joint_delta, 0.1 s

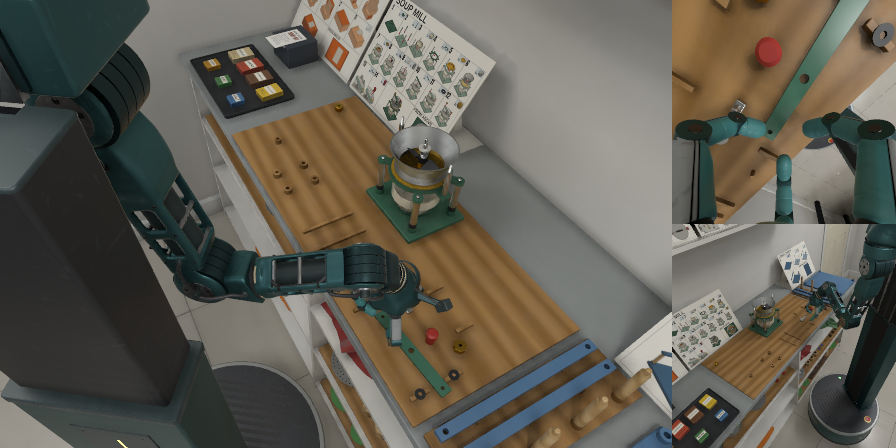R joints 91 6 105 27 -81 140, 123 -378 46, 1 0 -100, -68 74 0, 46, tips 0 -31 137, 27 16 137, -27 15 137. Torso joints 716. Base. Camera -348 -338 864, 65 8 -76, 13 -99 0

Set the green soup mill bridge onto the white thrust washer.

R509510447505538474500t500500500i500500500m500501500 B500500500
